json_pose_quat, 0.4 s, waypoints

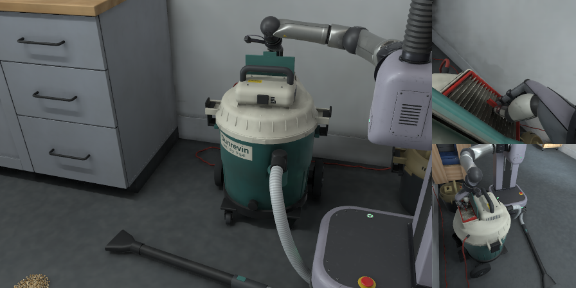R 482 -508 593, 1 9 -100, -9 -99 -9, 0, tips 13 33 104, 18 43 106, 3 47 105, -11 40 102. Camera 170 1067 1240, 28 -80 -52, -95 -31 -4
{"arm": {"position": [0.482, -0.508, 0.593], "rotation": [0.046, -0.998, 0.046, -0.001], "gripper": 0.000, "thumb": [0.013, 0.033, 0.104], "index": [0.018, 0.043, 0.106], "middle": [0.003, 0.047, 0.105], "ring": [-0.011, 0.040, 0.102]}}

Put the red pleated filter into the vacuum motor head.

{"arm": {"position": [0.481, -0.509, 0.582], "rotation": [0.078, -0.996, 0.046, 0.003], "thumb": [0.018, 0.055, 0.094], "index": [0.016, 0.024, 0.096], "middle": [0.004, 0.043, 0.102]}}
